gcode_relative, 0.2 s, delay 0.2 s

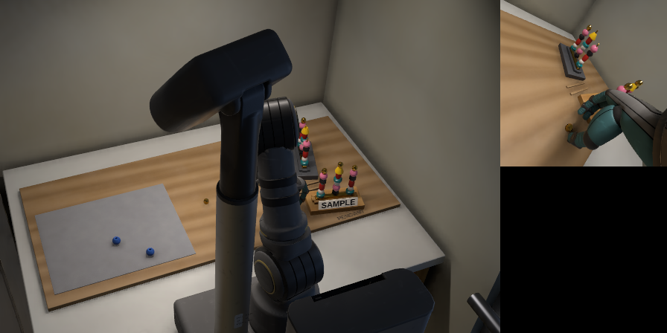R 375 -169 48, 0 0 -100, 37 -93 0, 33, tips 12 16 105, 20 62 105, 5 62 105. Base. Camera -589 386 1160, 68 -31 -67, -38 -92 5

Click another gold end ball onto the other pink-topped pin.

G91 G1 X0.6 Y0.7 Z-11.2 A0.0 B0.0 C0.0 S25.7
M100 (thumb) -0.2 6.9 0.0
M100 (index) 0.0 -5.1 0.0
M100 (middle) 1.0 -5.1 0.0
